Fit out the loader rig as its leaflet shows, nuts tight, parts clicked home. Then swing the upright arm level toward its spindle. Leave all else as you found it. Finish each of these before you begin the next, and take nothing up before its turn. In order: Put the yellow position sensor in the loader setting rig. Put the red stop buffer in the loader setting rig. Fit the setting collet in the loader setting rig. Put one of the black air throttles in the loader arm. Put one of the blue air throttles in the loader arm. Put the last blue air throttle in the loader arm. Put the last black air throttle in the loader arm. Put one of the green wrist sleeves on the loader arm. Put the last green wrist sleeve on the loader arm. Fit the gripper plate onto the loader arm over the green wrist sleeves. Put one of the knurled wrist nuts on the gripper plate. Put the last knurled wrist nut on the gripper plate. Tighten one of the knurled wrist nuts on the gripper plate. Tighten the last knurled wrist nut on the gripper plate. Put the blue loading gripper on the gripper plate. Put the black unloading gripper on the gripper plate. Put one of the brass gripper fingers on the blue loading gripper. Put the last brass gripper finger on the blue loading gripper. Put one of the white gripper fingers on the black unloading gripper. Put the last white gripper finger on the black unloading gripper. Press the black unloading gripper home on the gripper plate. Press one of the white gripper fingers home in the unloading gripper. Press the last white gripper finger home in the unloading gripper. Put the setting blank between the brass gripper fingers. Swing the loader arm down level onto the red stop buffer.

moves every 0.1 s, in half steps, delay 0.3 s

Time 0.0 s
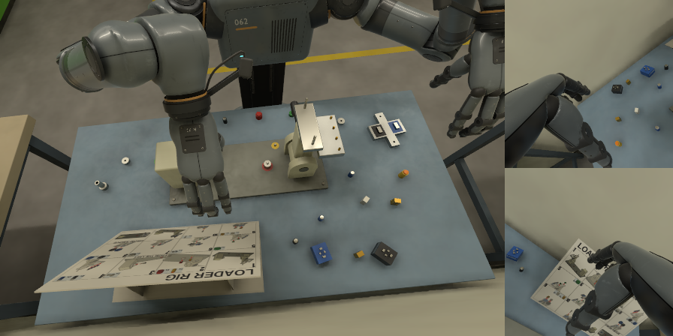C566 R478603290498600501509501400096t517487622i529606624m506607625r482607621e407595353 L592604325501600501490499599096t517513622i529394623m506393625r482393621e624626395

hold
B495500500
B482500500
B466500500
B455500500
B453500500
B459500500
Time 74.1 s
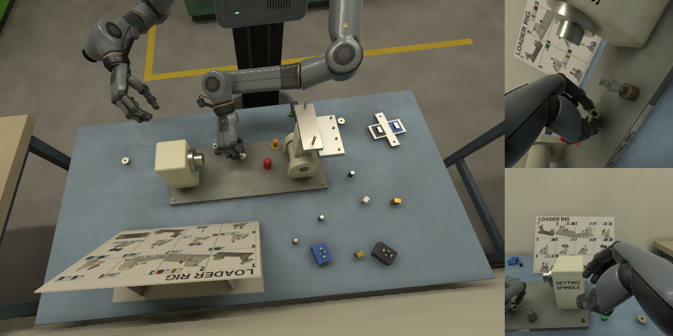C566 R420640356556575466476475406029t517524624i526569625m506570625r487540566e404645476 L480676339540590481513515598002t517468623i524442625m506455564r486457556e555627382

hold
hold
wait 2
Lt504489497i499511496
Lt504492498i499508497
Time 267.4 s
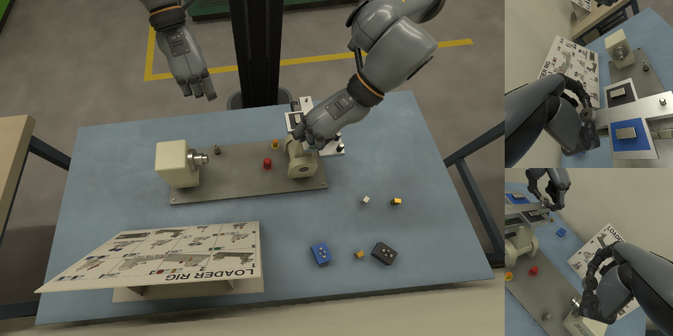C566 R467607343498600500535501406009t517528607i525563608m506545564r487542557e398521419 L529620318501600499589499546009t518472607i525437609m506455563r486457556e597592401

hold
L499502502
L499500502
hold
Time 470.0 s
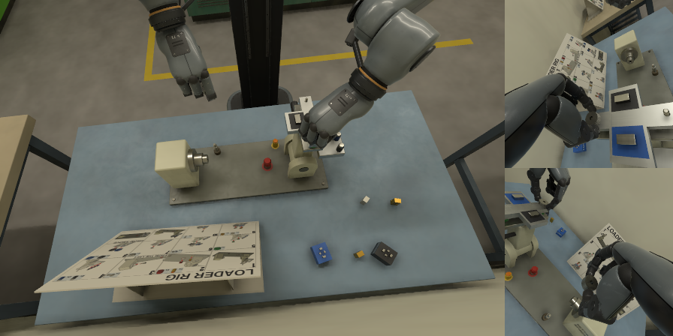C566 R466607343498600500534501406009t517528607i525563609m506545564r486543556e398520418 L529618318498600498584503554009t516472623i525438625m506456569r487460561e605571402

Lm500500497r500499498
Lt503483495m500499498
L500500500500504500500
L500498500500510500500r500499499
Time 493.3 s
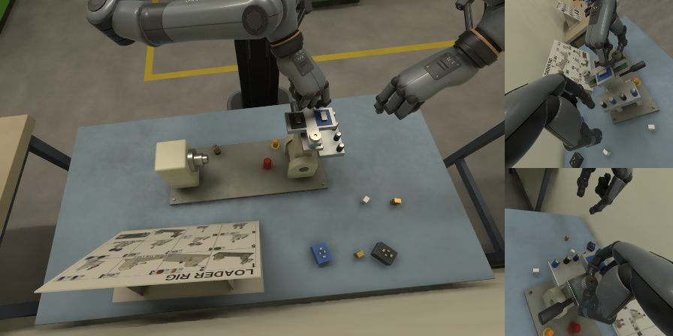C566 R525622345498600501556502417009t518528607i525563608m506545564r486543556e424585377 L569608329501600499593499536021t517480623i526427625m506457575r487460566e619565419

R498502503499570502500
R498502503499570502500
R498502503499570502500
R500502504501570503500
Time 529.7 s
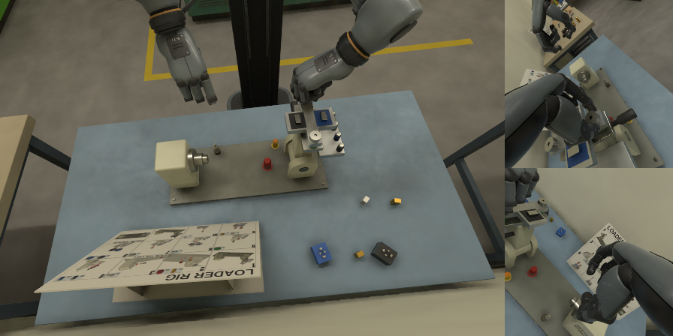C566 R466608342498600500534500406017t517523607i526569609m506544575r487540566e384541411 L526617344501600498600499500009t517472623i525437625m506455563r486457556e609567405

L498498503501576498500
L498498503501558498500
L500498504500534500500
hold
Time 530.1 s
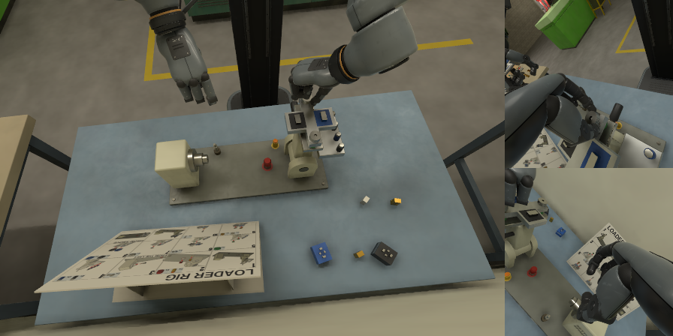C566 R467608342498600500534501406017t517523607i526569609m506544575r487540566e384541411 L525617345500600498579499439009t516472623i525438625m506455563r486457556e597570395

Lt501490498i499510497
Lt502488497i499511496
Lt502489497i499510496
L500500500t501495499i499504499
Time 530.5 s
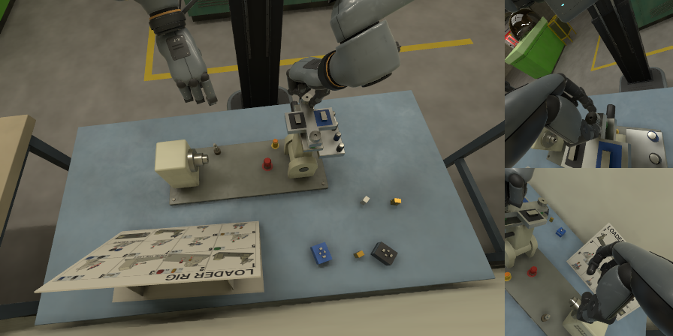C566 R467608342498600500534501406017t517523607i526569609m506544575r487540566e384541411 L525617345499600498565499424009t516472623i525438625m506455563r486457556e594570392

L498500499t501500500i500499500
Lt500501500i500499500
Lt500502500i500498500
L500500500500486500500t500502500i500498500
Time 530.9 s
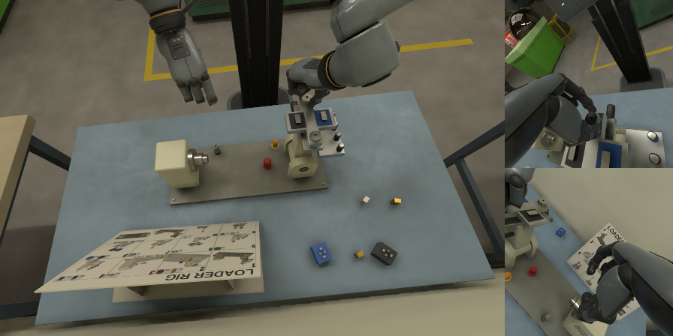C566 R467608342498600500534501406017t517523607i526569609m506544575r487540566e384541411 L525617345500600498565499424011t516474624i525437625m506455563r486457556e593570392

L501500498500464500500t500504500i500496500
L501500498500438500500t501506500i501492500m500501505r500502504e545492530
L503498499500416500500t501504500m500500506r500501505
L503498499500404500500t500501500i500496500m500500506r500500506
L503500499499402502500m500500506r500501506e562476561
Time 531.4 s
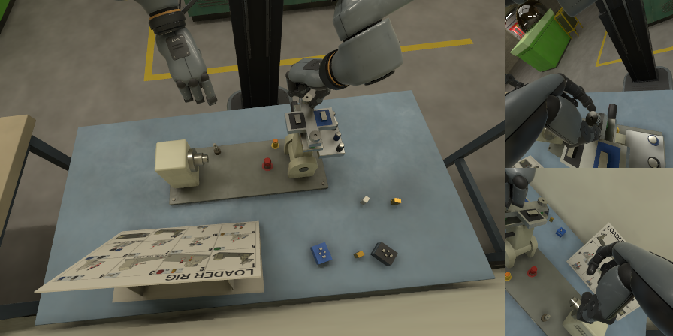C566 R466608342498600500534501406017t517523607i526569609m506544575r487540566e384542411 L525617345500600498578499437016t516477624i525434625m506455564r486457556e599570396

L503500499499404502500r500501505
L503500499499408502500m500501504
L502500501499410502500
Re500498500 L501500503499412502500r500500501e524498535
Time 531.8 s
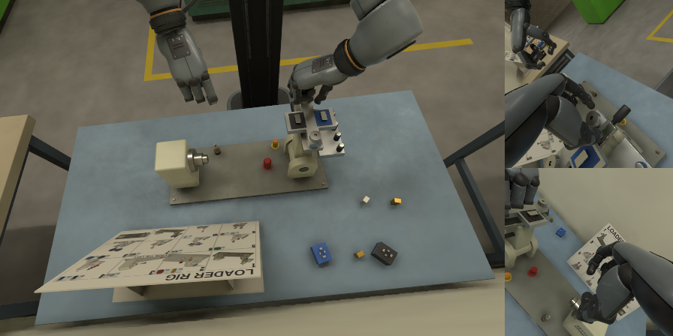C566 R467608342498600500534501406017t517523607i526569609m506544575r487540566e384542411 L526617344502600499600498494021t517480624i526428625m506455571r487459563e609567405

Re500498500 L501500503499412502500e515524522
L503502502497408501500
L502500501497404501500
L500500500498400499500
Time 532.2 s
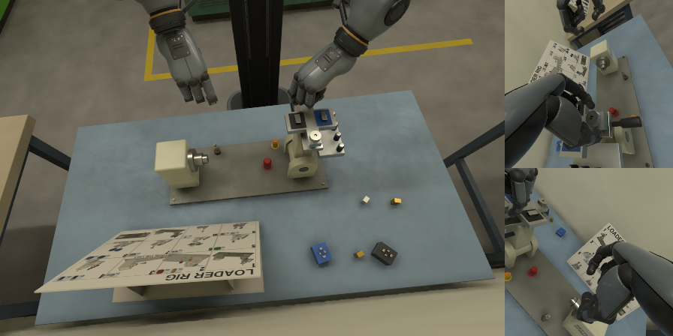C566 R466608342498600500534501406017t517523607i526569609m506544575r487540566e384541411 L527617344502600501576498565020t516479624i526428625m506457575r487460566e616565415

L499500502498400499500
L499500502498400499500e449524440
L499500502498406499500e440510435
L502500501499424497500
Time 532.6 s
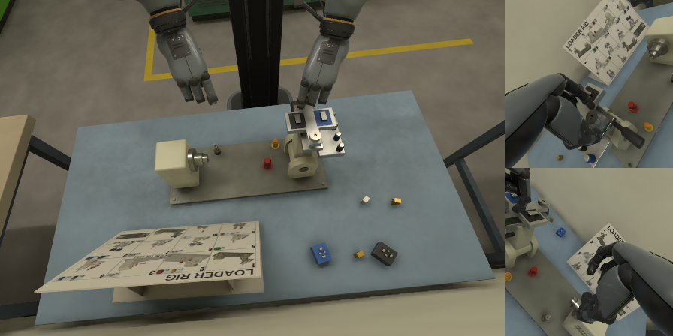C566 R467608342498600500534501406017t517523607i526569609m506544575r487540566e384541411 L528618345500600501515499599020t516479624i526428625m506457575r487460567e612572409

L502498501499448497500
L499498502501474498500
hold
L502500501
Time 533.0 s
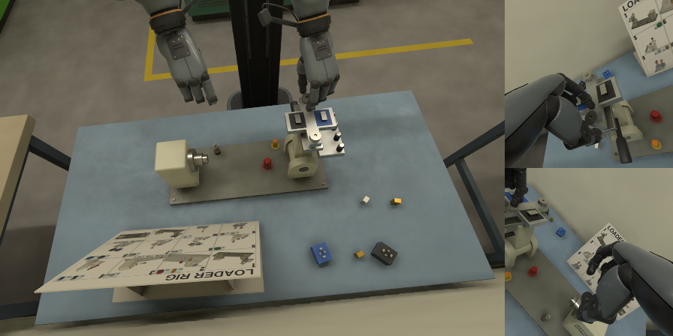C566 R466608342498600500534501406017t517523607i526569609m506544575r487540566e384542411 L528618345499600500454499589020t516479624i526428625m506457575r487460567e602575399

hold
hold
Lt500498500i500501500
Lt500495500i499505500
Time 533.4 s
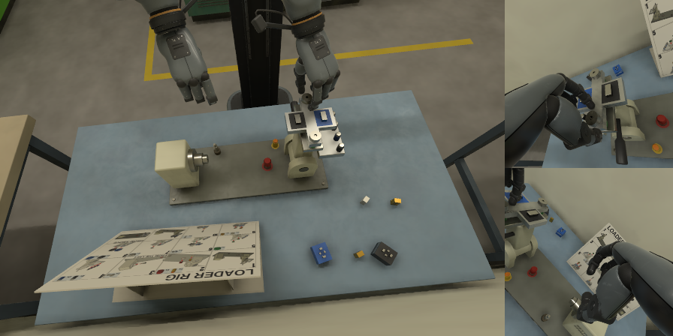C566 R467608342498600500534501406017t517523607i526569609m506544575r487540566e384542411 L528617346500600501448499586020t516479624i526428625m506457575r487460567e601575398

Lt500495500
Lt500495500i499505500
Lt500496500i499505500
Lt500496500i499505500
Lt500501500i499506500
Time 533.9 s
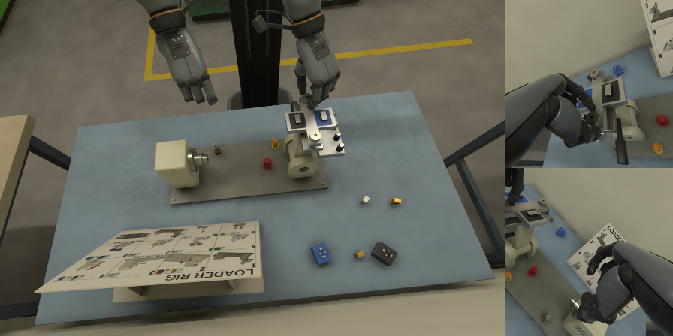C566 R467608342498600500534501406017t517523607i526569609m506544575r487540566e384542411 L528617346500600501448499586013t517474624i525433625m506457575r487460567e601575398

Lt501497499i500503499
Lt501492498i499507497m500500498r500500498
Lt501487497i499511496m500500497r500500497
Lt501487497m500500497
L500500500500514500500m500500497r500500497
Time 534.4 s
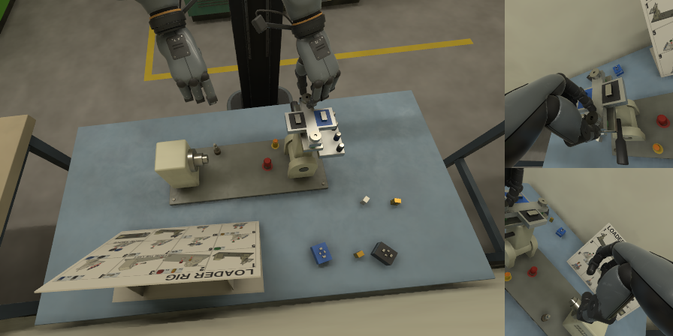C566 R467608342498600500534501406017t517523607i526569609m506544575r487540566e384542411 L528617345500600501448499586010t517473624i525437625m506457575r487460567e601575398

L500500500500532500500i499511496m500500497r500500497
L500500500500554500500m500500497r500500497e540480535
L501500498500574500500m500500497r500500497
L501500498500584500500
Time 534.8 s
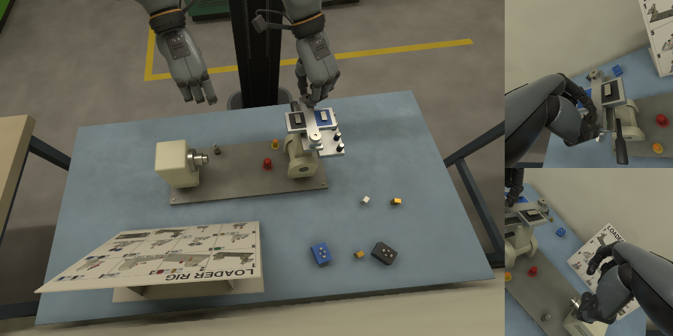C566 R466608342498600500534501406017t517523607i526569609m506544575r487540566e384542411 L527617345500600501455499589008t515472623i525437625m506456571r487459563e603574400

L501500498500588500500t503488497m500500497r500499497
L500498500499588502500
L500498500499590502500t503489497m500500497r500499498e527466537
L500500500501588503500
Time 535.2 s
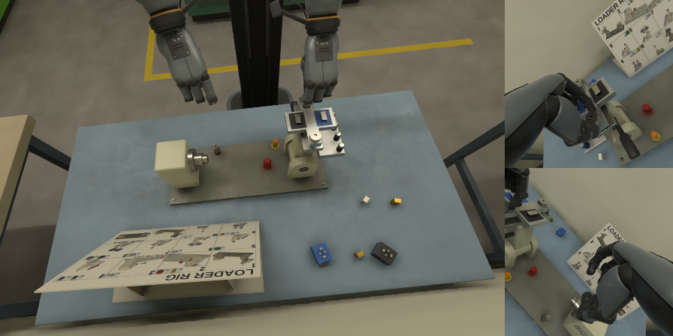C566 R467608342498600500534501406017t517523607i526569609m506544575r487540566e384541411 L527618345502600501508499600008t515472623i525437624m506456567r487459559e613570410

L498500499502588501500
L500500500500588500500m500499499r500499499
L500500500500588500500
L499498502502588501500
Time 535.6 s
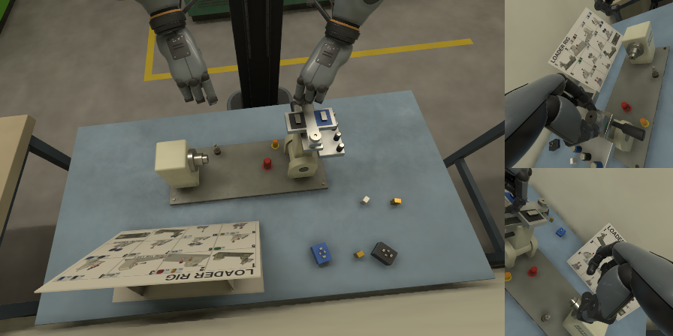C566 R467608342498600500534501406017t517523607i526569609m506544575r487540566e384541411 L527618344502600500568499574008t516471623i525436625m506456564r487458557e616563415

L499498502502588501500
L498500503502588501500
L498498503502590501500
L498498503501590498500
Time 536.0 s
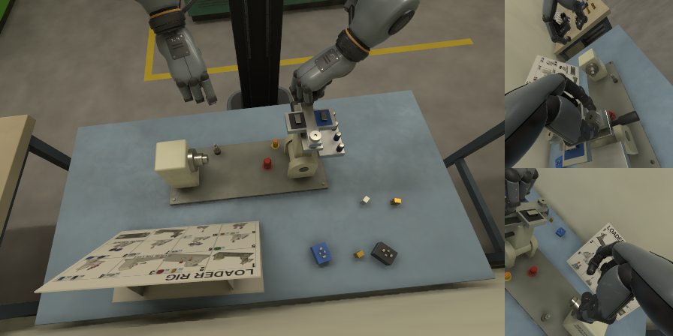C566 R466608342498600500534500406017t517523607i526569609m506544575r487540566e384541411 L526618344502600498597499525008t516471623i525436625m506455563r486457556e613563411

L498500503501586498500
L500498504501574498500e446502457
L500498504500556500500
L500498504500534500500
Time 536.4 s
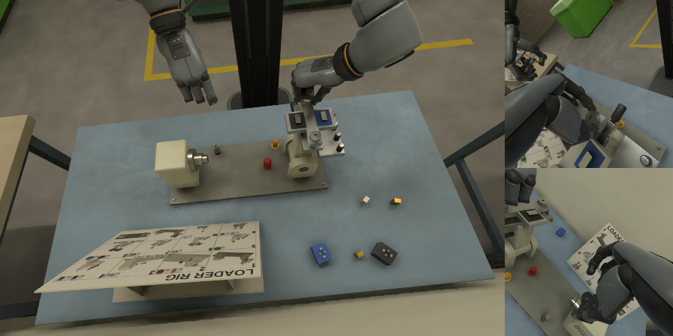C566 R466608342498600500534501406017t517523607i526569609m506544575r487540566e384541411 L525618344500600498588499453008t516471623i525436625m506455563r486457556e600570397

hold
hold
hold
L499500502t503490498i499510497
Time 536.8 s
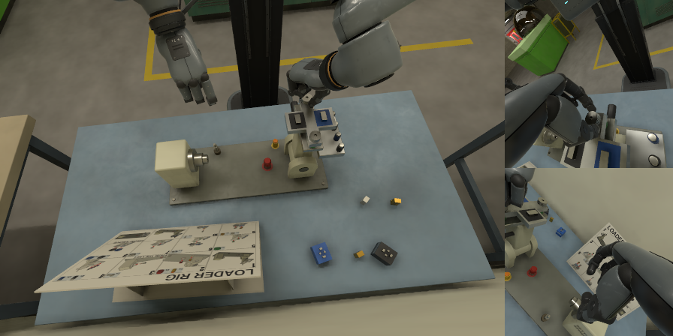C566 R466608342498600500534501406017t517523607i526569609m506544575r487540566e384541411 L525617345499600499566500425009t516472623i525437624m506455563r486457556e594570392

L498500499t502495499i500504499
Lt499500500i500499500
L500500500498496499500t499501500i500499500
L500500500498480499500t500502500i500498500
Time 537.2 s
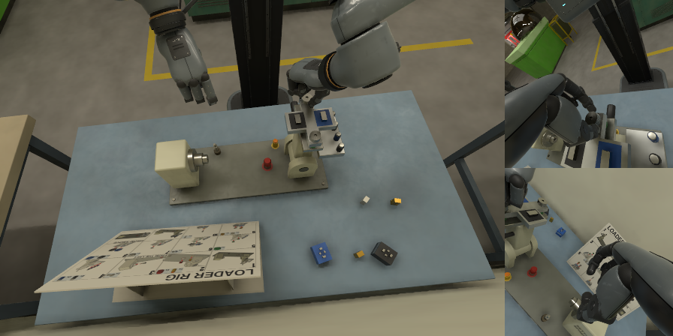C566 R467608342498600500534501406017t517523607i526569609m506544575r487540566e384541411 L525618345499600499565500424009t516472623i525438624m506455563r486457556e594570392

L500500500500458500500t500502500i500498500
L502500501500432500500t500504500i500496500e551492536
L503500499500410500500t501505500i501494500m500501505r500502504
L503498499499402502500m500502507r500501505
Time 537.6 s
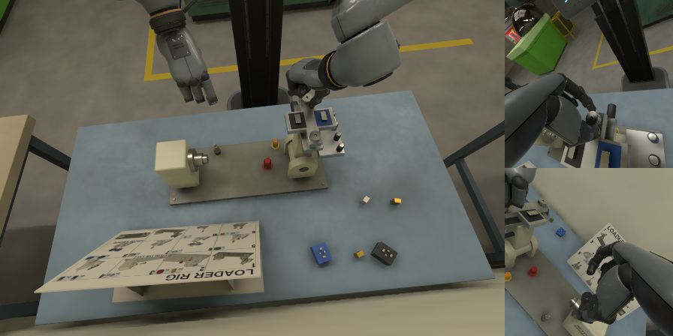C566 R466608342498600500534501406017t517523607i526569609m506544575r487540566e384541411 L525618345500600498573499432012t515474623i525435625m506455563r486457556e597570394

L503498499499402502500t501502500m500501507r500500506e561472563
L503500499499404502500m500500506r500501506
L503500499499408502500i500499500m500499504r500501505
L502502501499412502500m500499503
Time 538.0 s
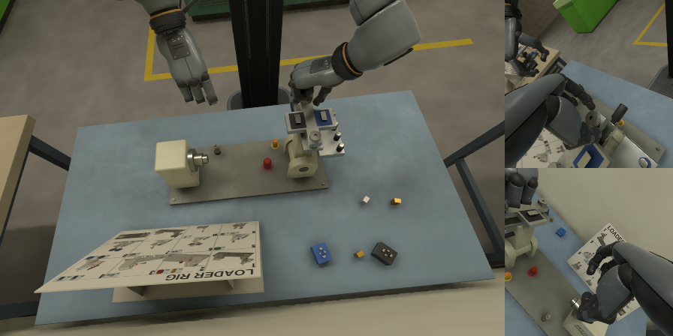C566 R467608342498600500534501406017t517523607i526569609m506544575r487540566e384542411 L525618344502600499598498482019t516479623i526430625m506457568r487459559e607567403

L499498502499414502500r500500502e521510528
L499498502497412501500
L502500501497406501500
L502498501497402501500
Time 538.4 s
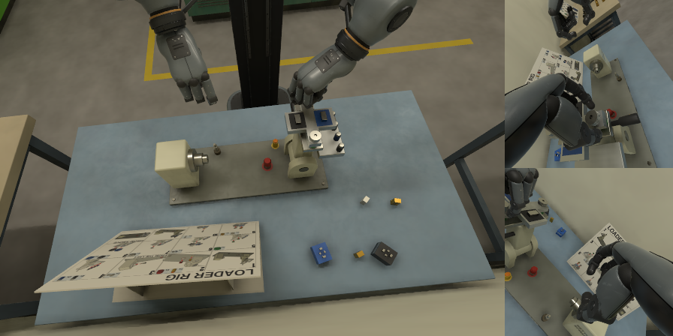C566 R467608342498600500534501406017t517523607i526569609m506544575r487540566e384541411 L527618344502600501583498555021t516479623i526428625m506456574r487459566e616563414

L501500503498400499500
L500500500498400499500
L500500500498402499500e445526438
L499500502498412499500e443510439
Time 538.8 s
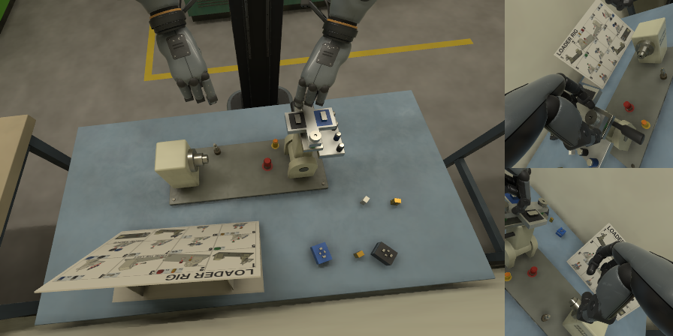C566 R467608342498600500534501406017t517523607i526569609m506544575r487540566e384541411 L527618345501600501527499596021t516479623i526428625m506456574r487459567e613570411

L501500503499432497500
L501500503499456497500
L502500501501480498500
hold
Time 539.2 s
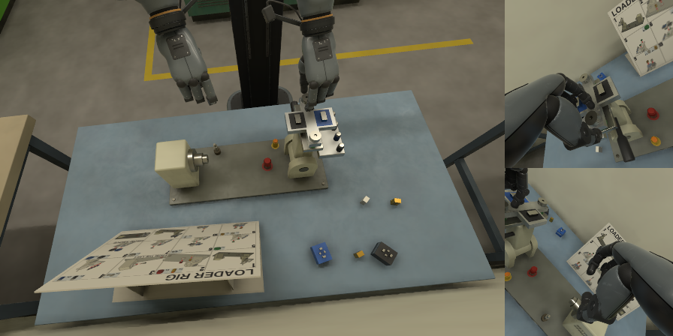C566 R466608342498600500534501406017t517523607i526569609m506544575r487540566e384542411 L527618345499600501461499592021t516479623i526428625m506456574r487459567e603573400

hold
hold
Lt501495500i500504500
hold
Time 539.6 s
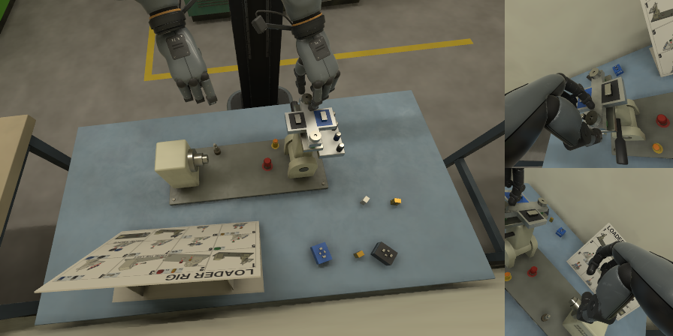C566 R467608342498600500534501406017t517523607i526569609m506544575r487540566e384542411 L528618346500600501448499586021t516479623i526428625m506456574r487459567e601574398

hold
Lt500496500i500504500
hold
Lt499500500i500504500
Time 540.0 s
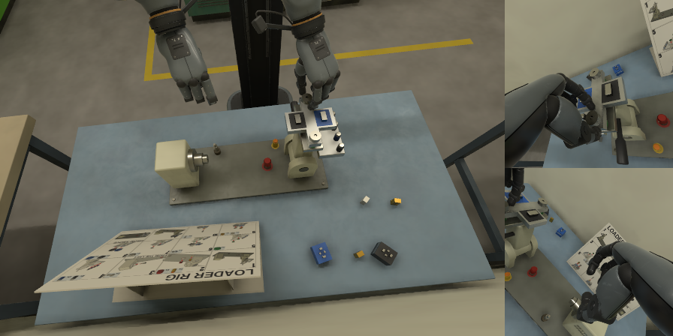C566 R466608342498600500534501406017t517523607i526569609m506544575r487540566e384542411 L528618346500600501449499586015t517475623i526431625m506456574r487459567e601574398

Lt500502500i500504500
L500500500i500504500
L500500500500508500500t500497499i500502499
L500500500500524500500t501492498i500505498m500500498r500500498
L500500500500544500500t501490498i500507497m500500497r500500497
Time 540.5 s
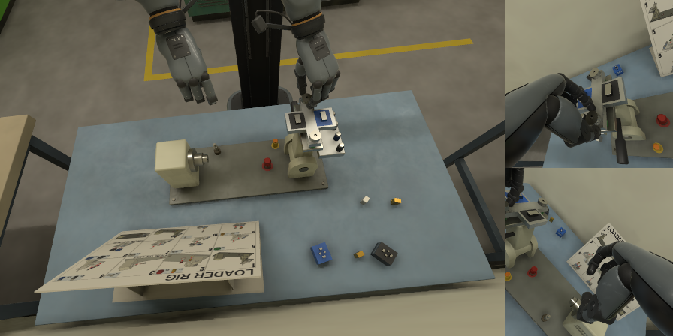C566 R467608342498600500534501406017t517523607i526569609m506544575r487540566e384542411 L528618346500600501449499586013t517475624i525435625m506456574r487459567e601574398

L500500500500562500500t500495499i500504499m500500497e545480542
L501500498500574500500t500495499i500505499m500500497r500500497
L501500498499578502500t500494499i499506499m500500497r500500497
L500500500499578502500t500492499i499507498m500500497r500500497
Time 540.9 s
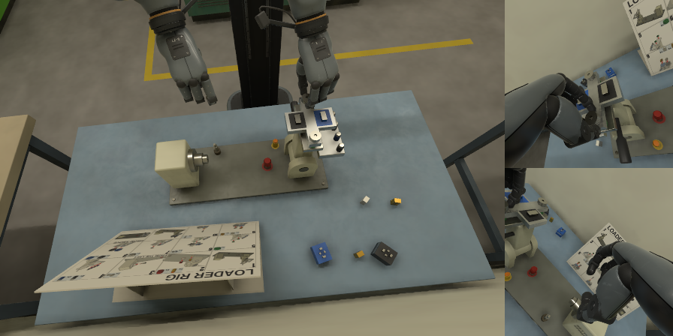C566 R466608342498600500534501406017t517523607i526569609m506544575r487540566e384541411 L527618345501600501470499595010t517473623i525437624m506456572r487459565e607572403

L500500500500578500500t500491498i499508497m500500497r500500497
L498500499500578500500t501491498i499510497m500500497e522468529
L498500499501578503500m500500497r500499497
L500500500501578503500t502490498i499510497m500500497
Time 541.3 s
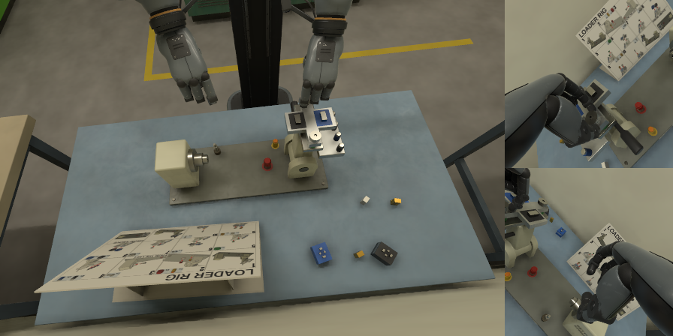C566 R467608342498600500534501406017t517523607i526569609m506544575r487540566e384541411 L527618345502600500527499596009t517472623i525436624m506456569r487459561e615567413

L498500499500578500500r500499498
L498498499500568500500m500499498r500499499
L497498501500554500500
L499500502500534500500
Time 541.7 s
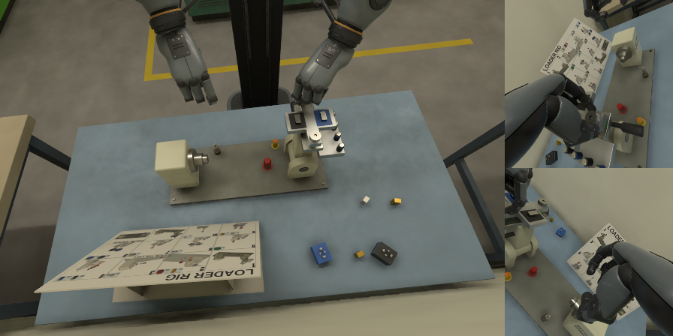C566 R467608342498600500534501406017t517523607i526569609m506544575r487540566e384542411 L527618344501600500571499570009t516472623i525437624m506456565r487459558e616563415

Lt501492498i499508498r500499499
L499500502500504500500t501495499i499505499
Lt501497499i500504499m500501501r500500501
Lm500501502r500501502
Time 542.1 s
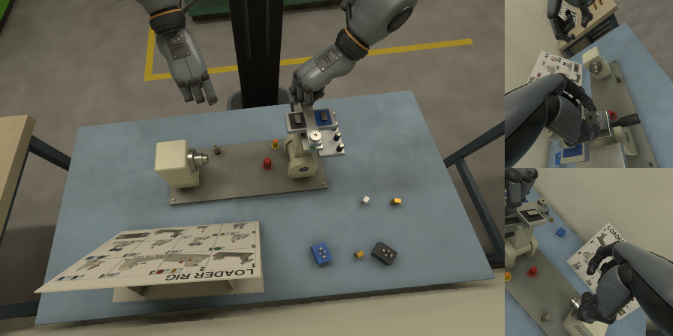C566 R467608342498600500534501406017t517523607i526569609m506544575r487540566e384542411 L526618344501600499593499536009t517472623i525437624m506455563r486458557e615562412

L500500500502508501500m500501503
L500500500500524500500
L500500500500546500500
L500500500501566498500
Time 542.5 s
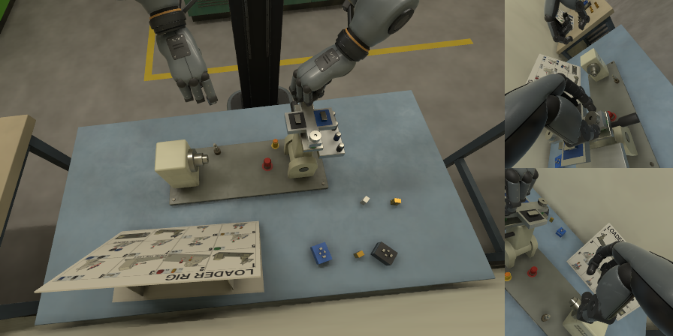C566 R467608342498600500534501406017t517523607i526569609m506544575r487540566e384542411 L526618344501600499594499535010t516473623i525437624m506456565r487458558e614563412

L499500502501578498500t501495499r500500501
L499500502500582500500e453514450
L499500502500582500500t501494499i500506498
L497498501500580500500t500493499i499507498m500499499r500500499
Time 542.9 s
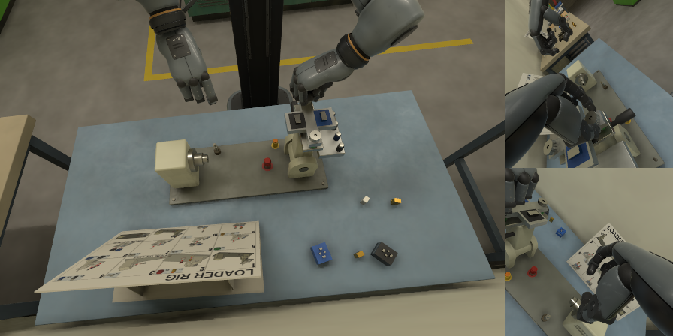C566 R467608342498600500534500406017t517523607i526569609m506544575r487540566e384542411 L526618344501600499600499497010t517473623i525436624m506456566r487458558e608567405

L497498501500572500500t500492498m500499498r500500498
L497498501499556497500t500490498i499507498
L497498501499536497500t500489497i499508497m500500498r500499499
Lr500499499
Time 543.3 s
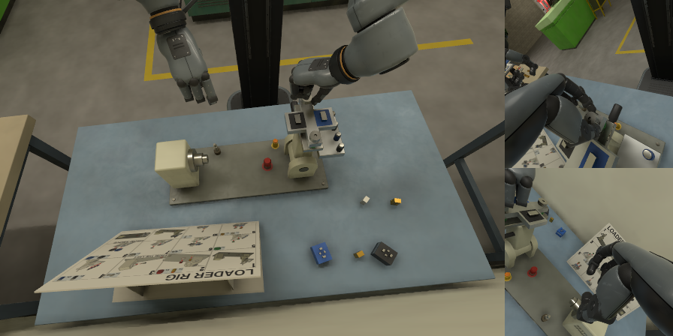C566 R467608342498600500534501406017t517523607i526569609m506544575r487540566e384542411 L526618345499600499581500441009t518473623i525438624m506455566r487458559e598569395

hold
L496498500498500499500i499507498
hold
L497498498t500494499i500504499
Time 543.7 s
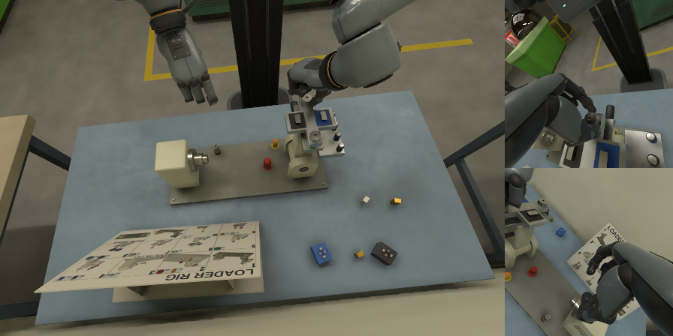C566 R467608342498600500534501406017t517523607i526569609m506544575r487540566e384542411 L526618345499600499566500424009t517472623i525439624m506455564r486457557e594570392

L495500497t500501500i500501500
Li500499500
L495500497t500501500i500499500
L498500496500488500500t499501500i500498500e507492504
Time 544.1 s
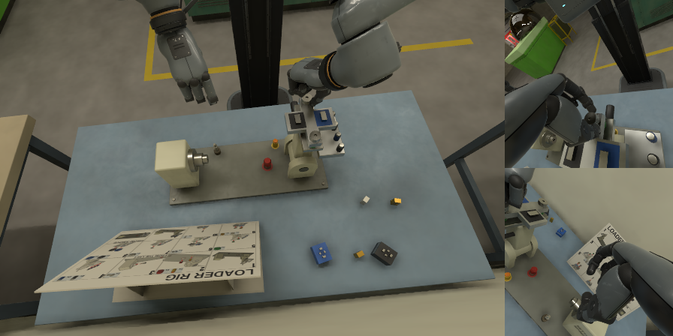C566 R467608342498600500534501406017t517523607i526569609m506544575r487540566e384542411 L526618345500600499565500424009t517472623i525438624m506455563r486457557e593570392

L499500497500466500500t499502500i500497500
L501500498498440499500t499504500i500494500m500501504r500502504
L504500498498414499500i501493500m500500506r500503506
L505500499500398500500m500500506r500502507e572480563
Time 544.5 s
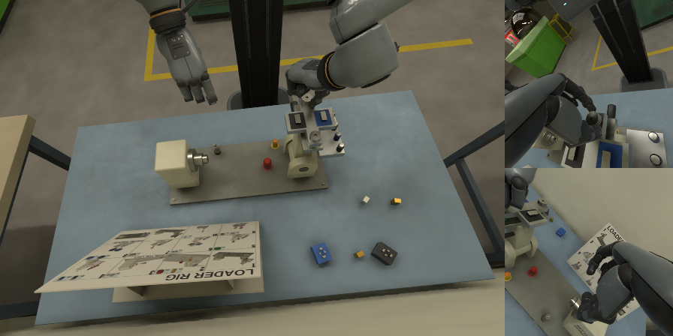C566 R466608342498600500534501406017t517523607i526569609m506544575r487540566e384541411 L525618345500600499570500429013t517475624i525436624m506455563r486457557e595569393

L505500499499392502500m500500506r500501506
L503498499499396502500m500500505
L502498501499404502500i500500501m500500504
L502500501499410502500r500500501
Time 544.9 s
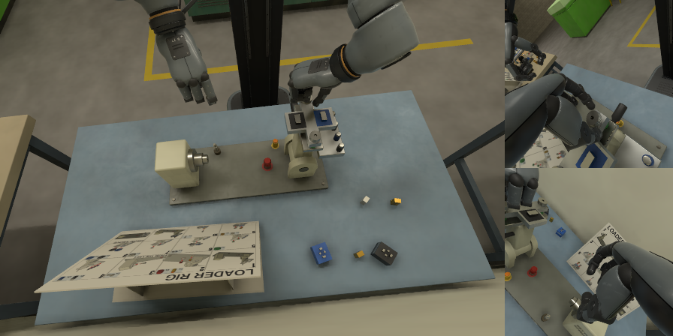C566 R467608342498600500534501406017t517523607i526569609m506544575r487540566e384541411 L526618344502600499599498486020t517479624i526429624m506456570r487460563e609565405

L501500503499412502500
Re499500502 L500500504497412501500e513538521
L501500503497406501500
L502500501497398501500e487552486
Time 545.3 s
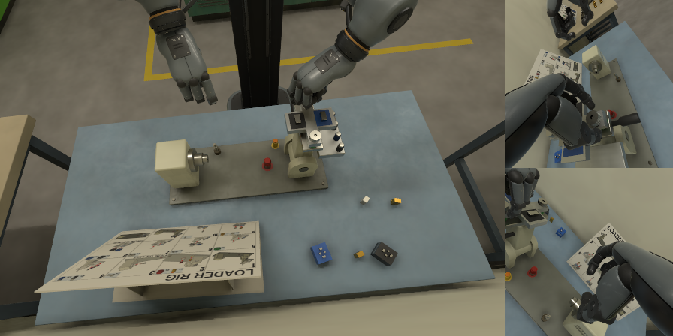C566 R466608342498600500534501406017t517523607i526569609m506544575r487540566e384541411 L527618344502600501584498554020t517479624i526428625m506456574r487460566e616561414

L502498501497394501500
L500500500498392499500
L506500497498408499500e451522444
L503502502498430499500e456502452
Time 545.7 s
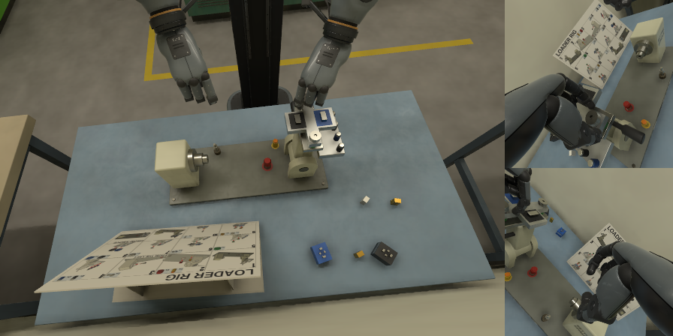C566 R467608342498600500534500406017t517523607i526569609m506544575r487540566e384540411 L527618345501600501528498596021t517479624i526428625m506456574r487460566e613572411

L503500502499458497500
hold
hold
hold
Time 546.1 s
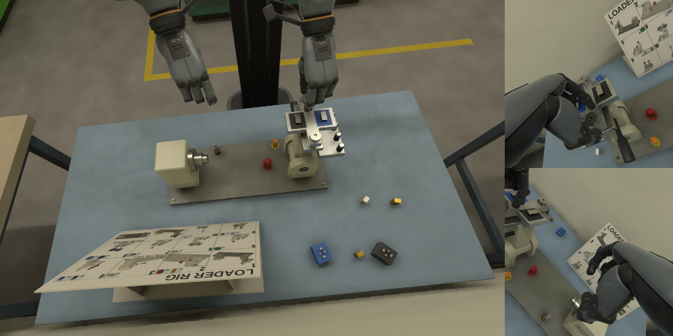C566 R466608342498600500534501406017t517523607i526569609m506544575r487540566e384541411 L527618345500600500468500595020t517479624i526429625m506456574r487460566e605575402

Lt500499500i500503500
Lt500495500i499507500
hold
Lt500495500i499507499
